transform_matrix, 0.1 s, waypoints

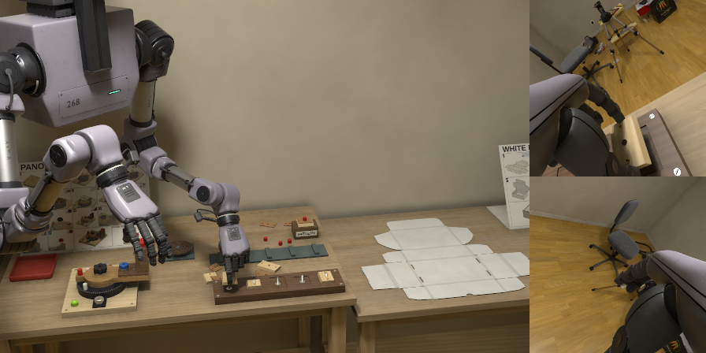R 488 -203 1243, 0 0 -100, 100 0 0, 96, tips 15 -12 123, 26 105 124, 5 106 125, -16 106 122, -40 102 103. L 301 220 906, 1 0 -100, -83 56 -1, 35, tips 14 -12 124, 23 -79 126, 5 -45 63, -12 -42 56, -28 -39 51. Base. Camera 1451 -933 1879, -61 69 -38, 76 65 -2
right matrix: 0.000 1.000 0.002 0.488 1.000 0.000 0.000 -0.203 0.000 0.002 -1.000 1.243; gripper: 0.096; thumb: 0.015 -0.012 0.123; index: 0.026 0.105 0.124; middle: 0.005 0.106 0.125; ring: -0.016 0.106 0.122; little: -0.040 0.102 0.103
left matrix: -0.560 -0.828 0.012 0.301 -0.828 0.560 -0.003 0.220 -0.004 -0.011 -1.000 0.906; gripper: 0.035; thumb: 0.014 -0.012 0.124; index: 0.023 -0.079 0.126; middle: 0.005 -0.045 0.063; ring: -0.012 -0.042 0.056; little: -0.028 -0.039 0.051
base: 0.000 0.000 0.000

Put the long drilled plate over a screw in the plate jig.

left matrix: -0.560 -0.828 0.011 0.300 -0.828 0.560 -0.003 0.220 -0.003 -0.011 -1.000 0.903; gripper: 0.020; thumb: 0.018 -0.027 0.122; index: 0.022 -0.064 0.124; little: -0.028 -0.040 0.051
